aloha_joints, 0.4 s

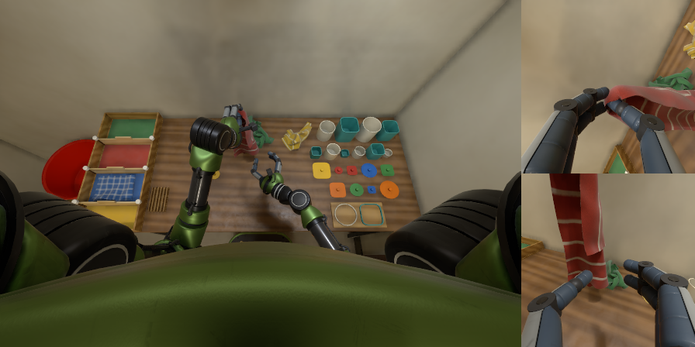R joints -27 -27 105 77 -28 6, 442 -13 260, 94 25 -22, 29 -94 18, 42, tips 0 -30 146, 12 29 147, -12 29 147. L joints -21 -6 134 3 -97 26, 530 76 438, 92 -11 -37, -38 -25 -89, 0, tips 0 6 146, 12 -7 148, -12 -7 148. Torso joints 836. Base. Head 0 69. Camera 87 -1 1015, 36 0 -93, 0 -100 0
[-0.364, -0.108, 2.347, 0.061, -1.696, 0.453, 0.00, 0.000, 0.006, 0.146, 0.012, -0.007, 0.148, -0.012, -0.007, 0.148, -0.471, -0.471, 1.841, 1.343, -0.496, 0.108, 0.33, 0.000, -0.030, 0.146, 0.012, 0.029, 0.147, -0.012, 0.029, 0.147, 0.836, 0.000, 0.000, 0.000, 0.000, 1.200]

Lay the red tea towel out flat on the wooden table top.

[-0.365, -0.108, 2.347, 0.061, -1.696, 0.453, 0.00, 0.000, -0.002, 0.143, 0.012, 0.002, 0.145, -0.012, 0.000, 0.145, -0.734, -0.368, 1.797, 0.490, -0.179, 0.986, 0.33, 0.000, -0.030, 0.146, 0.012, 0.029, 0.147, -0.012, 0.029, 0.147, 0.836, 0.000, 0.000, 0.000, 0.000, 1.199]
